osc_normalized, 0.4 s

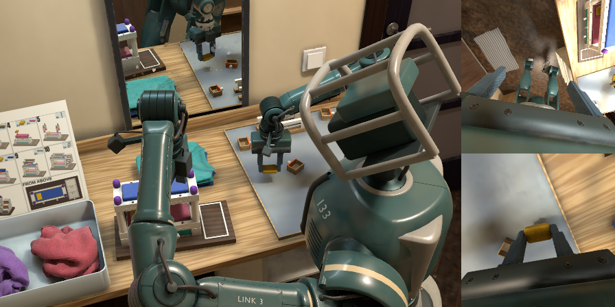R 329 -442 64, 1 -1 -100, 95 32 0, 43. L 406 95 435, 0 0 -100, 0 -100 0, 110. Base. Camera 72 797 1205, 22 -72 -65, -96 -28 -1

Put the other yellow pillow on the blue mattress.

[0.079, 0.036, 0.048, 0.000, 0.001, -0.070, 0.42, 0.000, 0.000, 0.000, 0.000, 0.000, 0.000, -1.00, 0.000, 0.000, 0.000]
